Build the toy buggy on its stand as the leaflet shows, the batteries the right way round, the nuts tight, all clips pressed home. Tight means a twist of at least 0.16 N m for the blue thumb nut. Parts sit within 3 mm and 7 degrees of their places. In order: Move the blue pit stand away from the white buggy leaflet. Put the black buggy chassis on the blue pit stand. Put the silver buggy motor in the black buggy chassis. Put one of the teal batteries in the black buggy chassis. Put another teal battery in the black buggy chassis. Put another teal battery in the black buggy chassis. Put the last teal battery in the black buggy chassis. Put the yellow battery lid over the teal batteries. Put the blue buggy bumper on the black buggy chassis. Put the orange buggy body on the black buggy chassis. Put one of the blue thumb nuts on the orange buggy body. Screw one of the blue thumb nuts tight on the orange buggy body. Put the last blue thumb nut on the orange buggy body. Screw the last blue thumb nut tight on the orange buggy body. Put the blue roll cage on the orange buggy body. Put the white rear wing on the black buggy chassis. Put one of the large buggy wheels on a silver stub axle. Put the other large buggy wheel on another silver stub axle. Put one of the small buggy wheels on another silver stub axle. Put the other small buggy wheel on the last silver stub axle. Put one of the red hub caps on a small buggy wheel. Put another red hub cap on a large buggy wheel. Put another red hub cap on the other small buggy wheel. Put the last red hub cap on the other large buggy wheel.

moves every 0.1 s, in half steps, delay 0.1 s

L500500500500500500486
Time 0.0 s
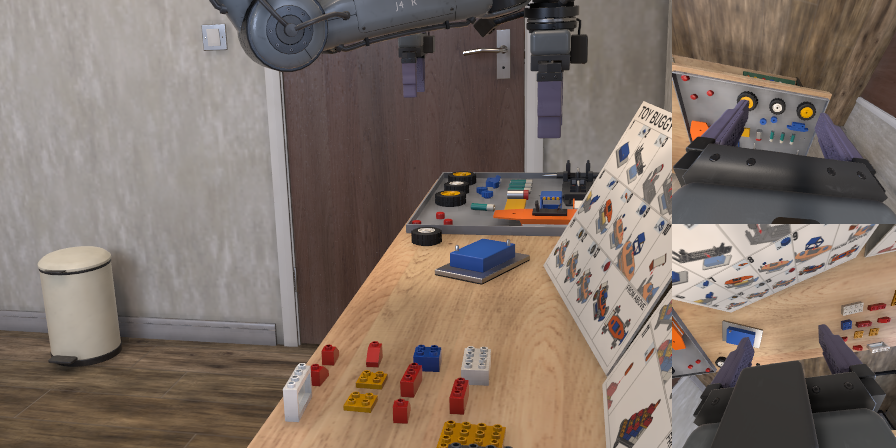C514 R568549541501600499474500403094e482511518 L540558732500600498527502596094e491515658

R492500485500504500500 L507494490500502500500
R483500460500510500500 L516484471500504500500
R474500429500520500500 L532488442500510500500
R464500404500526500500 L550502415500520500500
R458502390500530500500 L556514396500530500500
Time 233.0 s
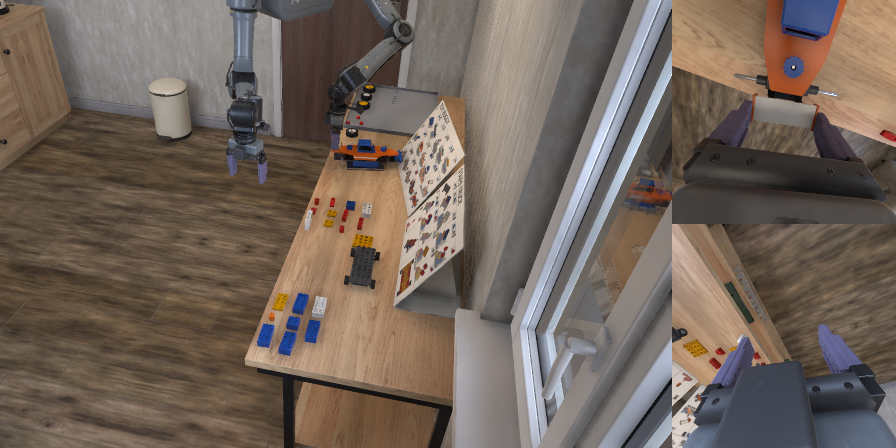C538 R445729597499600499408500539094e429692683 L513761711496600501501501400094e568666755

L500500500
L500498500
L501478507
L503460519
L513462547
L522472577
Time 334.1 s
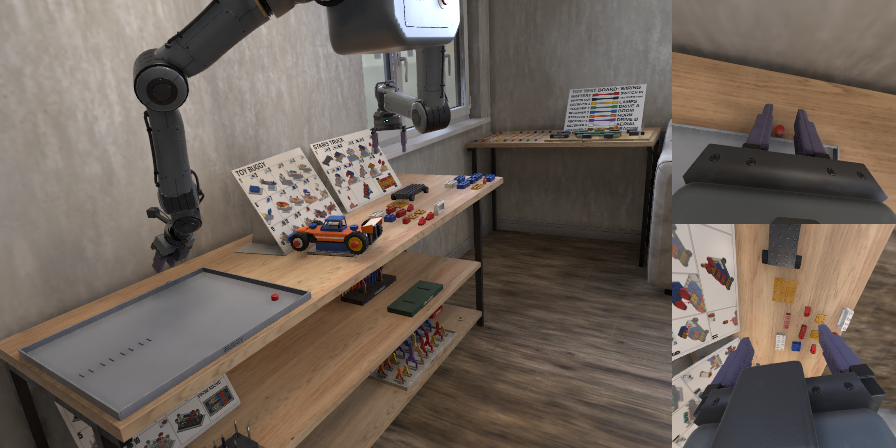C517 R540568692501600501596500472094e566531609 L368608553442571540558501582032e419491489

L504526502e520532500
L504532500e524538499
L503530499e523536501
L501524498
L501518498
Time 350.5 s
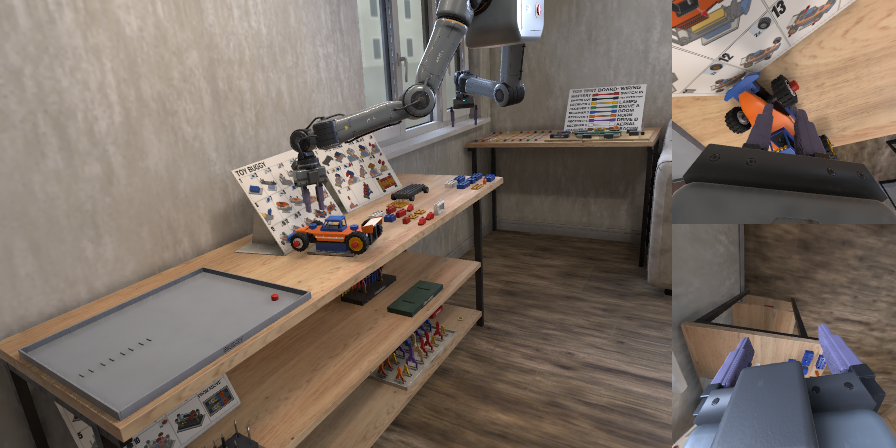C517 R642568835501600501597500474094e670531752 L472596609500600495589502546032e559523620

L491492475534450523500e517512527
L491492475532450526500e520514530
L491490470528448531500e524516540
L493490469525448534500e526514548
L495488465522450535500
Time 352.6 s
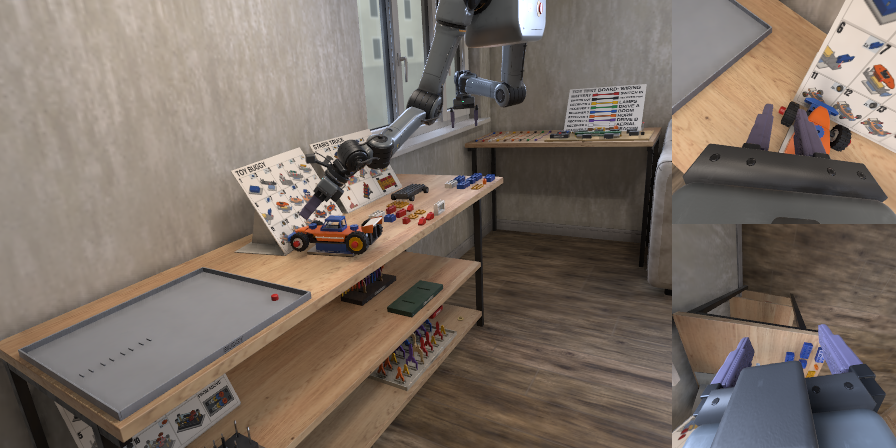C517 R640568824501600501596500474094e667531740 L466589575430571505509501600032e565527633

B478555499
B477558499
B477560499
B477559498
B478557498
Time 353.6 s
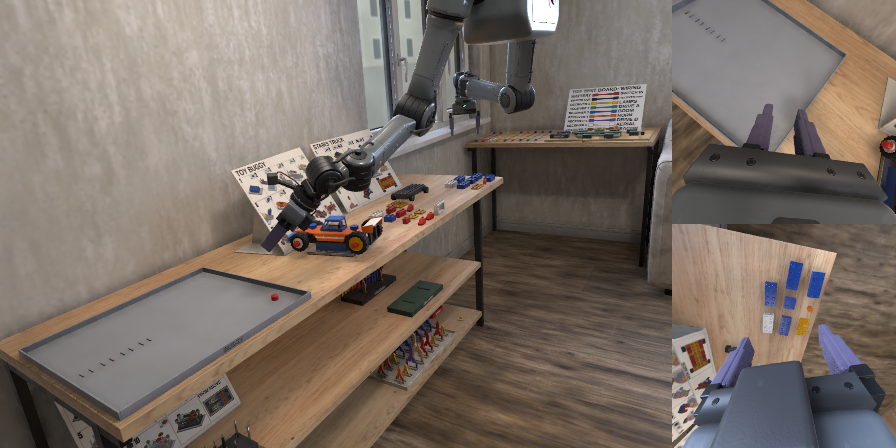C517 R625568761501600501596500473094e652531678 L449589514430571506510501600032e549527572

B495512500
hold
hold
hold
hold
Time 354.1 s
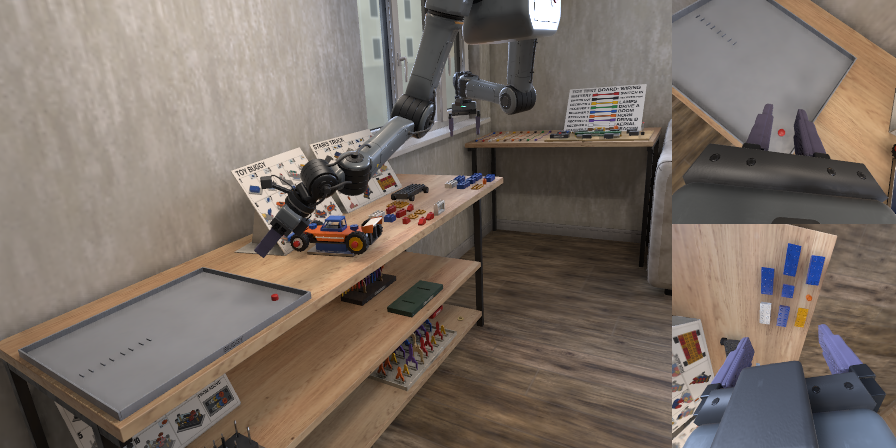C517 R624568755501600501596500473094e650531672 L448589508430571506510501600032e548527565

hold
hold
hold
L502522501
L502546501
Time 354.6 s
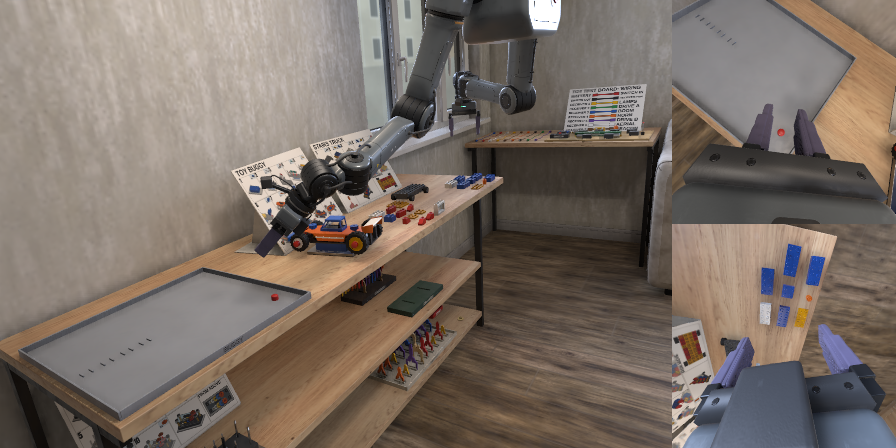C517 R624568755501600501596500473094e650531672 L448589508430571506510501600032e548527565

L502568501
L501576503
L503564503
L501542507
L500516511
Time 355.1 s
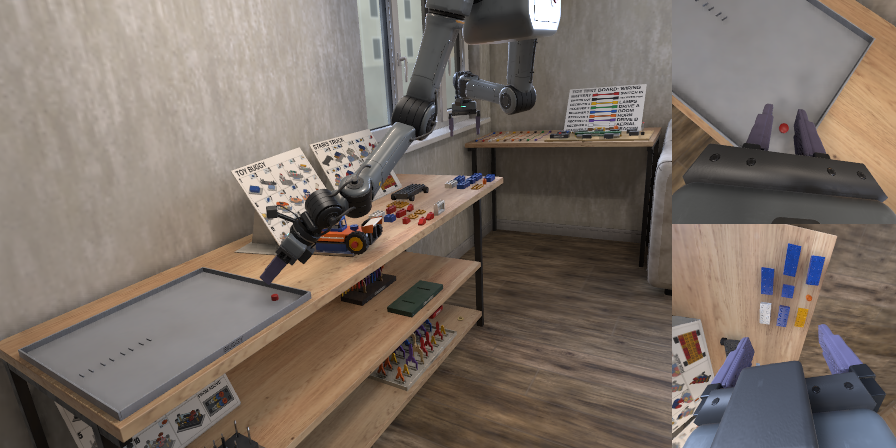C517 R624568755501600501596500473094e650531672 L448607509430571506510501600032e547528558

L502494512
L501492507
L500498504
hold
hold
hold
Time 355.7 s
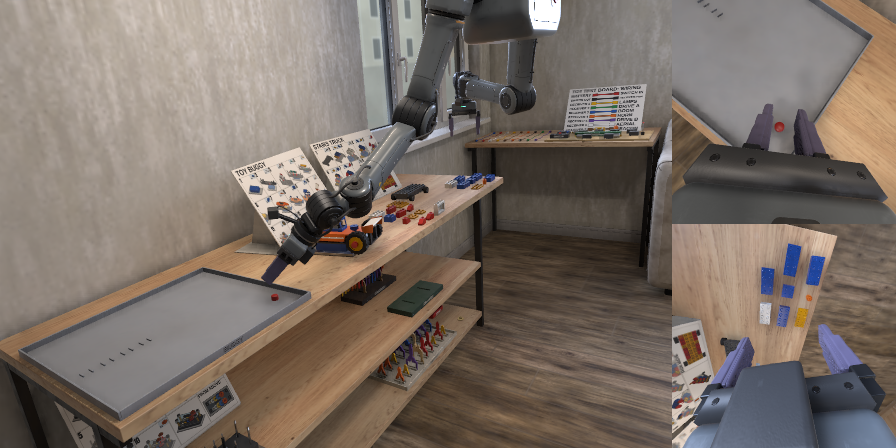C517 R624568755501600501596500473094e650531672 L448607511430571506510501600032e548528560

L498516499
L496534498502498501500
L498540499
L500538500
L502532501
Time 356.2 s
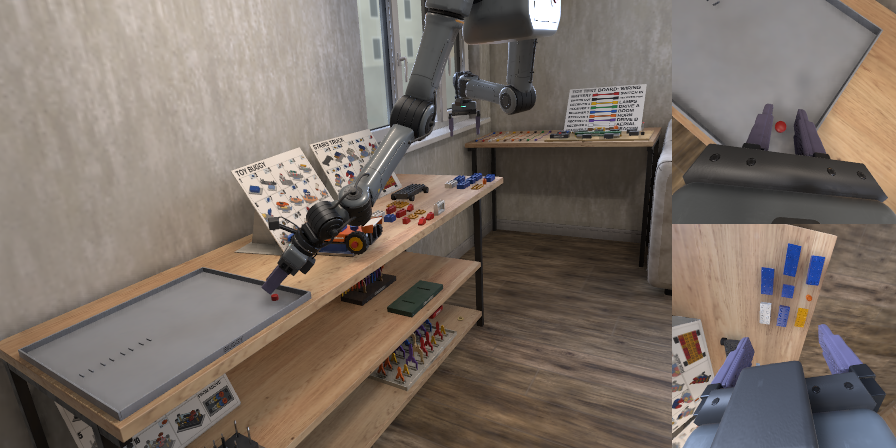C517 R624568755501600501596500473094e650531672 L448615511430571506509500600032e546527554

L502520501
L500510500
hold
L500500500
hold
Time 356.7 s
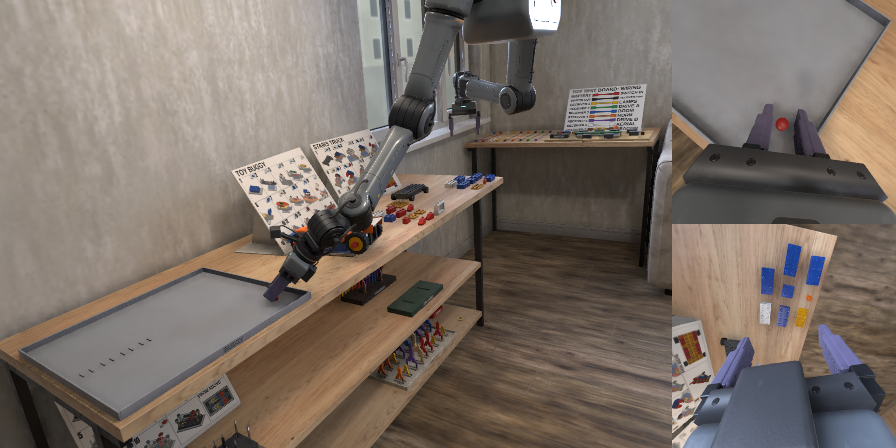C517 R624568755501600501596500473094e650531672 L448618510430571506509501600032e545527552

hold
hold
L498500499500500500476
hold
hold
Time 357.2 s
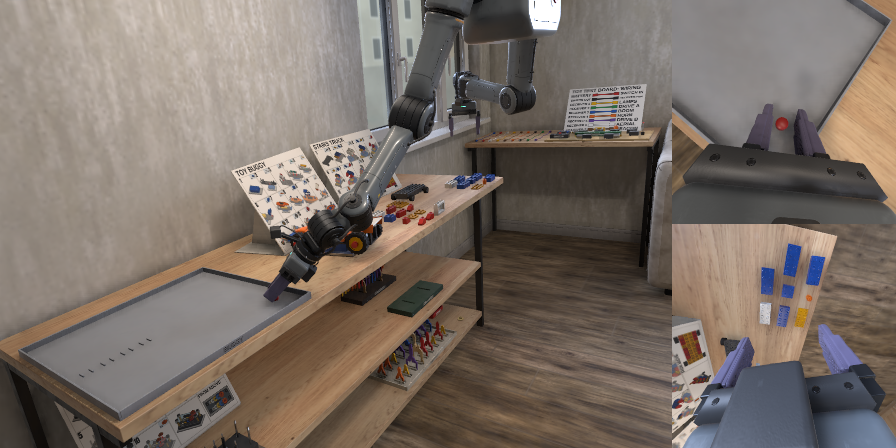C517 R624568755501600501596500473094e650531672 L448618511430571506509501600032e545527551

hold
hold
hold
L502496501498502499500
L510478498499508493500
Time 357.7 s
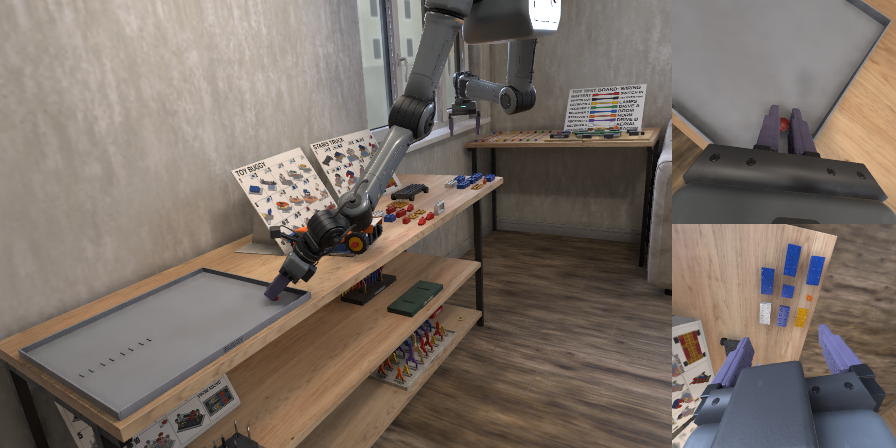C517 R624568755501600501596500473094e650531672 L448618511430571506509501600017e545527552

L520460493497516481500
L538456487493530465500
L552462485488542452500
L556470480482548445500
L552476478475550444500
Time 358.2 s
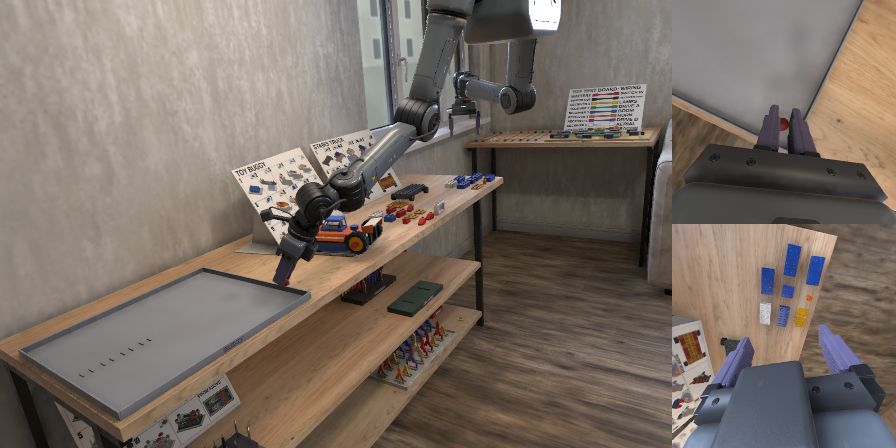C517 R624568755501600501596500473094e650531672 L459608508462592514540502592017e549528549

L550480478470548447500
L549480475467550449500
L548480472461550453500
L547478470457550458500
L548478468455548462500
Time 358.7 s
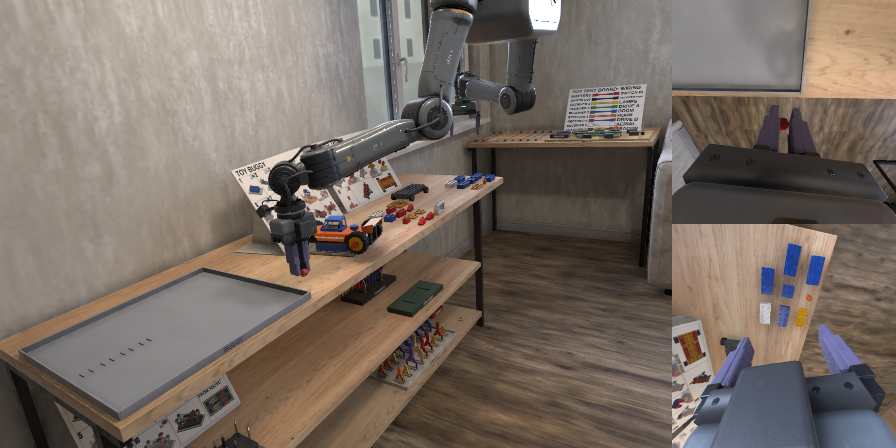C517 R624568755501600501596500473094e650531672 L471603502505599490576503565017e552527535

L544474466451548467500
L543470464448548474500
L548466462448546479500
L566460456457538484500
L581454451467530491500
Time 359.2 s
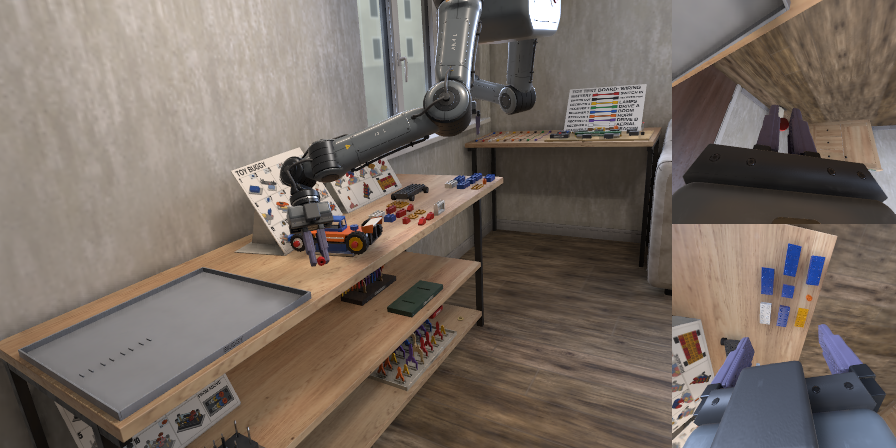C517 R624568755501600501596500473094e650531672 L484594492513579440597502524017e560521513

L591458453483516495500
L587464458494504498500e584476465
L562474470
L534484481
L515494491
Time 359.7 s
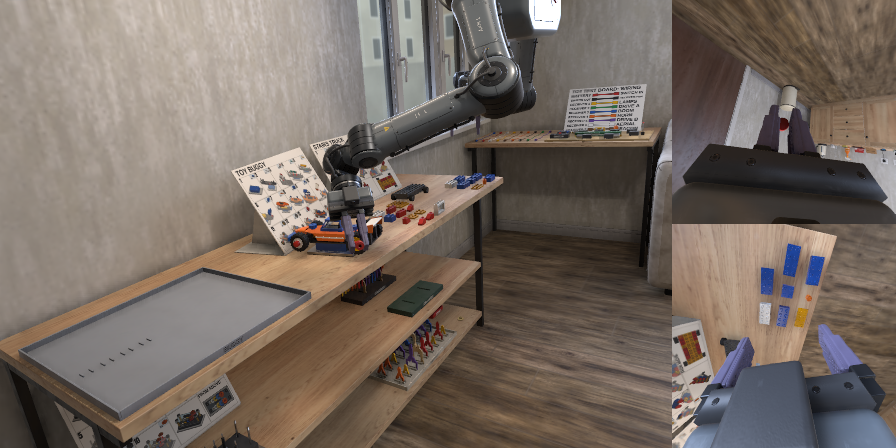C517 R624568755501600501596500473094e650531672 L506584481508571430599501513017e582512498

hold
hold
hold
B500497497
B498489487
B496477474
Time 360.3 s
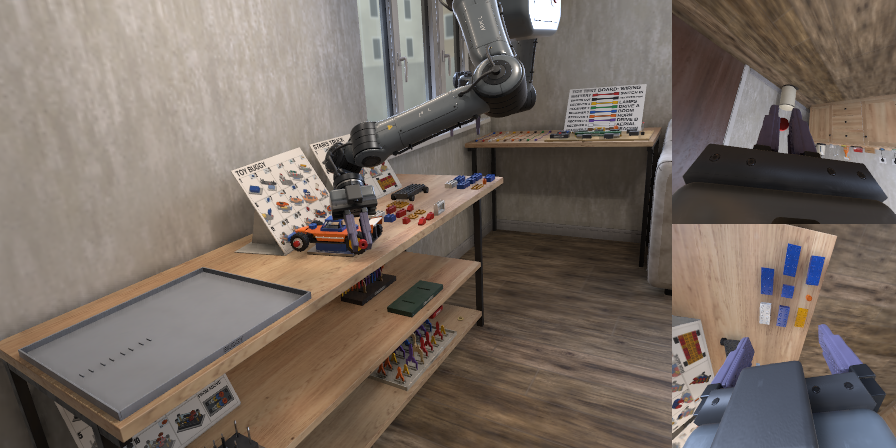C517 R624568755501600501596500473094e651531672 L506584480508571430599501513017e582512498

B493465461
B491456450
B489449441
B488443435
B487440431
